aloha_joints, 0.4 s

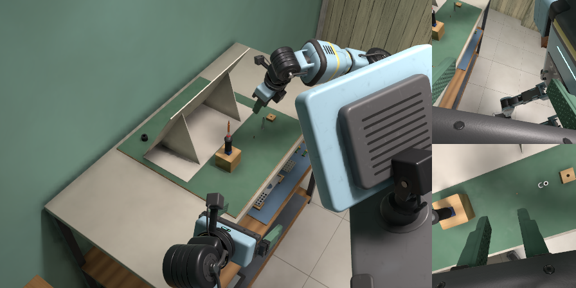R joints 4 93 43 118 -96 94 -120, 433 -488 196, 28 -16 -95, -53 -85 -1, 33. L joints 109 29 -38 99 -51 88 -25, 411 58 383, -36 -80 -48, -93 36 10, 110. Torso joints 379. Base. Camera 391 525 1103, 12 -67 -73, -98 -18 0
[1.894, 0.514, -0.665, 1.733, -0.885, 1.541, -0.438, 1.00, 0.061, 1.625, 0.744, 2.059, -1.669, 1.643, -2.086, 0.30, 0.379, 0.000, 0.000, 0.000]

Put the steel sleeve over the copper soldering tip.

[1.885, 0.517, -0.666, 1.736, -0.886, 1.540, -0.443, 1.00, -0.009, 1.377, 0.729, 2.050, -1.914, 1.660, -2.113, 0.30, 0.381, 0.000, 0.000, 0.000]
